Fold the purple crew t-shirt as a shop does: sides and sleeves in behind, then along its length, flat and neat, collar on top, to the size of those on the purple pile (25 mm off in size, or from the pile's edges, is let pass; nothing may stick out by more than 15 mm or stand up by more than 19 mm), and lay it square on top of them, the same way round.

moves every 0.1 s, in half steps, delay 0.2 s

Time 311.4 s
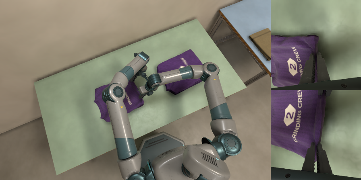C571 R497792337467594489585534540007e603731357 L481792371470594483585534540007e463698312

R416496456500490500500 L403496451500490500500 B501483481
R415498459500490500500 L403498451500490500500 B501484481
R418500459500490500500 L404498453500490500500 B501484481
R419498461501490502500 L409496454500490500500 B501485483
R426498463501492502500 L416498456500490500500 B500486484
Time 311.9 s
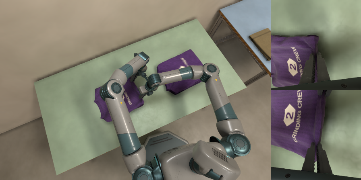C571 R497792337468594489585534539007e602731356 L481792371471594483585534540007e461694315

R432498466501492502500 L424498460497492500500 B500487485
R439498468500492500500 L429498463498492501500 B501488487
R447498472 L440496470498494501500 B501490489
R456498479498494501500 L450498475500494500500e466496482 B501492491
R466498482 L462498480e476496487 B500494493
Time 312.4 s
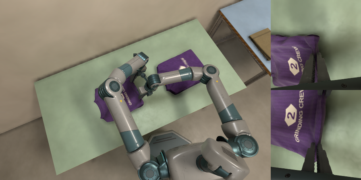C571 R496792336468594489585534540007e602731353 L480792370471594482585534540007e459692316

R476496487 L473498484500496500500 B500496496
L485498489
R493498495501500502500
hold
hold
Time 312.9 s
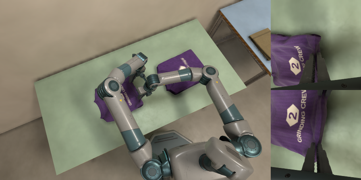C571 R495792336467594488585535540007e601731352 L478792369471594482585534541007e458690316

hold
hold
R499488496 L499490496
R496478493 L496480493e486506493
R491466489 L491468489502500499500e473506486
R488458486500498497500 L487458485e469500482
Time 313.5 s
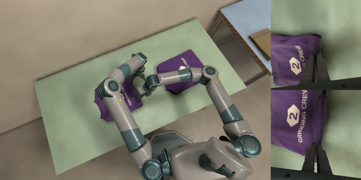C571 R494792335467594488585535540007e600731352 L477791369471594482584534541007e458690315

R484448485 L484448482502500499500
R482440482499498496500 L480440480
R479432478 L476430478503500500500
R476426475500498497500 L474426475502500499500
R474420475500498497500 L471420472503500497500
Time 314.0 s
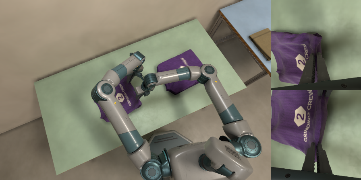C571 R491783333469594488585533541007e597726351 L474783366472594483585533542007e452688311

R468416472499498496500 L470418471503500497500
R467414470499500496500 L467416470503500497500
R464414470499500496500 L466414469503500497500
R464414470502500496500 L463414469
R463416469502498496500 L463416469503500497500
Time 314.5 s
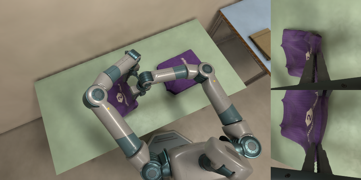C571 R485770329471595487585532542007e588716349 L469770362473595485585531542007e445680302

R464418467 L463418469
R466422469500498497500 L463422469503498497500e473468450
R468428472500500497500 L466428469
R469434473500500497500 L467434473503500497500
R472440476500500497500 L471440475502500499500
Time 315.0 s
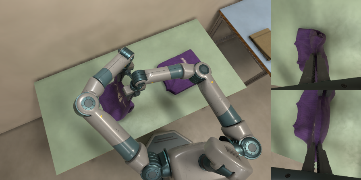C571 R477753323474596488586529542007e578705344 L460753356475596488586528543007e438673292

R473448478 L473448478502500499500
R479456481500500497500 L479456481
R484466485 L484464485
R491476489 L491476489
hold
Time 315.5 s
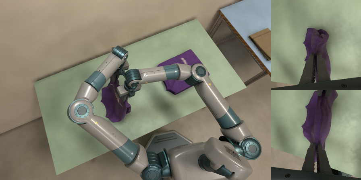C571 R472742319476596488586527542007e571698338 L455743351476597489586526544007e433669284

L499494496500500500500
L502496499
hold
hold
hold
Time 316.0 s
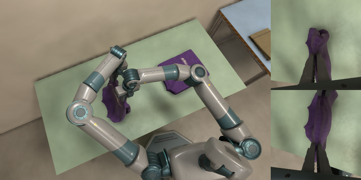C571 R471741318477596488587527542007e568696336 L453741351477597489586526544007e433668282

hold
R504498499 L506496498
R506496500
L507496499
hold
hold
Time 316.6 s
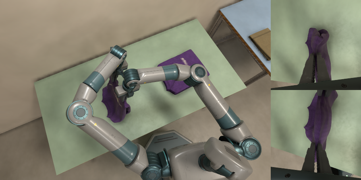C571 R471740318476596488587527543007e569696336 L454741351477597489586526544007e433668282

hold
R503498497
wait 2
B500498500
B502490500
B505478500
B508466500
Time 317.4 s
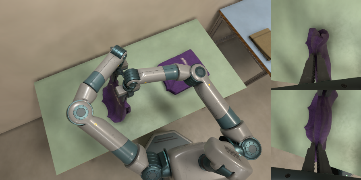C571 R471740318476596488587527543007e569696336 L454740351477597489586526544007e433668282

B510455499
B512446499
B513440500
B514436500
B514434500
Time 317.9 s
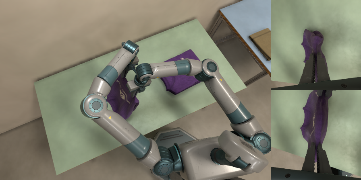C571 R489740326476596488587527542007e587696344 L472740359477597489586526544007e451668291

B515434499
B514437499
B513442499
L499498496 B511450500
B509459500
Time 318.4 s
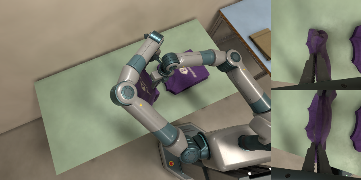C571 R521740340476596488587527542007e618696358 L504740373476597489586526544007e482668304

B506471500
L499498496502500499500 B504483500
hold
hold
hold
